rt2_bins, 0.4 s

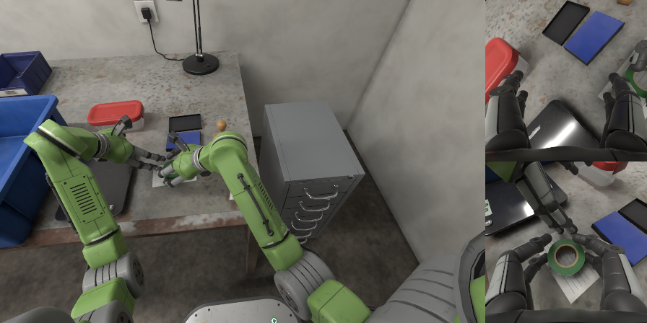R 521 156 38, 41 67 -62, 86 -52 0, 30, tips 18 -29 145, 18 17 144, -18 35 146, -18 -36 146. L 594 246 49, 60 -29 -75, -69 -66 -30, 126, tips 18 74 147, 18 -74 147, -18 -74 147, -18 74 147. Camera 106 -7 568, 61 -7 -79, -11 -99 0

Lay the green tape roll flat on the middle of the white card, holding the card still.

0 129 129 123 128 128 128 195 128 128 128 128 128 128 128 128 128 128 128 128 128 128 128 128 128 128 0 128 128 128 128 128 128 128 128 128 128 128 128
